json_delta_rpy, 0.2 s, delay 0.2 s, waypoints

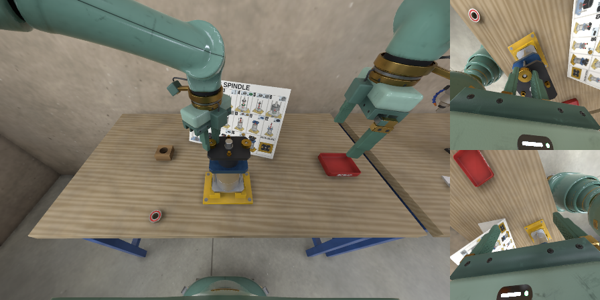R 420 -277 318, 0 0 -100, -97 26 0, 110. L 452 39 256, 0 0 -100, 75 -66 0, 25. Base. Head 0 48. Camera 164 0 546, 67 0 -74, 0 -100 0

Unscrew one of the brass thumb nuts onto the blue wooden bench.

{"right": {"position": {"x": 0.4, "y": -0.6, "z": -0.3}, "rotation": {"roll": 0.1, "pitch": 0.0, "yaw": 0.3}}, "left": {"position": {"x": -0.7, "y": -1.5, "z": 0.5}, "rotation": {"roll": 0.0, "pitch": 0.1, "yaw": -12.0}, "grip": 0.34}, "base": {"forward": 0.0, "left": 0.2, "turn_left": 0.0}, "head": {"pan": -0.2, "tilt": -0.1}}
